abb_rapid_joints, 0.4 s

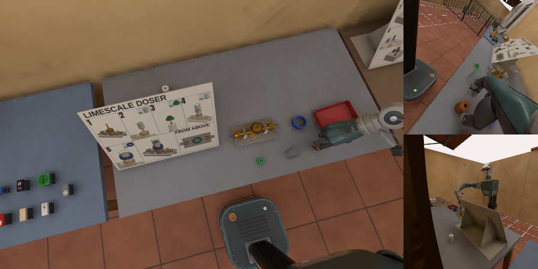R joints 99 80 -120 113 -59 54 105, 384 -242 68, 0 0 -100, -1 100 0, 45, tips 15 17 124, 24 77 125, 7 77 125, -10 40 66, -21 39 60. Torso joints 713. Base. Camera 324 248 832, 27 -5 -96, -24 -97 -1
MoveAbsJ [99.4,79.5,-120.3,113.3,-59.1,53.8,105.5], vmax, fine, tool0;
g_MoveTo 45.4;
Set_thumb [14.5,16.6,124.3];
Set_index [23.9,77.0,125.3];
Set_middle [6.7,76.9,125.3];
Set_ring [-9.8,40.3,66.3];
Set_little [-21.4,38.7,59.6];
Set_torso [713.3];
Set_base [0.0,0.0,0.0];

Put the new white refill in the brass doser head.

MoveAbsJ [102.8,76.9,-116.7,112.8,-57.5,58.0,110.6], vmax, fine, tool0;
g_MoveTo 49.2;
Set_thumb [14.5,14.6,124.3];
Set_index [23.9,79.0,125.3];
Set_middle [6.7,79.4,125.3];
Set_ring [-9.8,40.5,66.3];
Set_little [-20.9,38.7,59.0];
Set_base [0.1,-0.1,0.0];
